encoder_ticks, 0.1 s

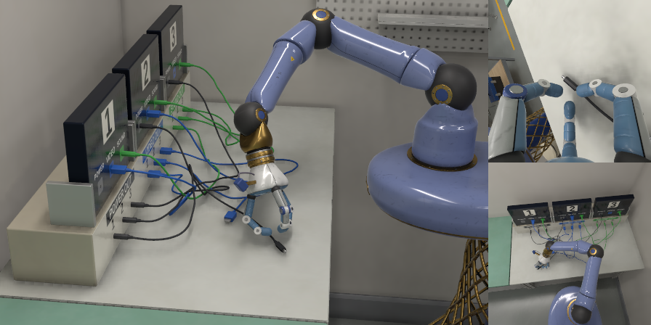R joints 28 72 67 105 138 -49 -72, 421 256 832, -29 45 -84, 45 -71 -54, 24, tips 0 -20 132, 17 10 133, -17 10 133. Torso joints 524. Base. Camera 338 1647 1645, 10 -90 -42, -99 -12 1
2370,2864,2816,3247,3618,1496,1230,24,0,-20,132,17,10,133,-17,10,133,524,0,0,2048

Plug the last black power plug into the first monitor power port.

2346,2881,2787,3247,3601,1532,1238,24,0,-20,133,17,10,132,-17,10,132,524,0,0,2048
